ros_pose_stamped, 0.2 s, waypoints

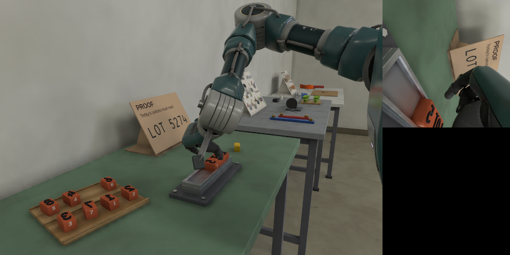R 448 -130 978, -6 -71 -70, 100 -9 1, 34, tips 15 13 125, 15 80 125, 6 44 69, -10 40 62, -21 40 56. Camera 156 481 1227, 47 -84 -25, -87 -48 -1
pose: {position: {x: 0.4481, y: -0.1296, z: 0.9778}, orientation: {x: 0.681, y: 0.621, z: -0.285, w: 0.263}}
gripper: {position: 0.0342}
thumb: {thumb_x: 0.0145, thumb_y: 0.0128, thumb_z: 0.1246}
index: {index_x: 0.0150, index_y: 0.0805, index_z: 0.1252}
middle: {middle_x: 0.0063, middle_y: 0.0436, middle_z: 0.0689}
ring: {ring_x: -0.0100, ring_y: 0.0405, ring_z: 0.0624}
little: {little_x: -0.0214, little_y: 0.0397, little_z: 0.0563}

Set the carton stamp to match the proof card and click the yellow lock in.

pose: {position: {x: 0.4951, y: -0.0624, z: 0.9908}, orientation: {x: 0.742, y: 0.623, z: -0.187, w: 0.163}}
gripper: {position: 0.0347}
thumb: {thumb_x: 0.0147, thumb_y: 0.0128, thumb_z: 0.1247}
index: {index_x: 0.0147, index_y: 0.0803, index_z: 0.1252}
middle: {middle_x: 0.0063, middle_y: 0.0436, middle_z: 0.0738}
ring: {ring_x: -0.0100, ring_y: 0.0404, ring_z: 0.0659}
little: {little_x: -0.0214, little_y: 0.0397, little_z: 0.0583}
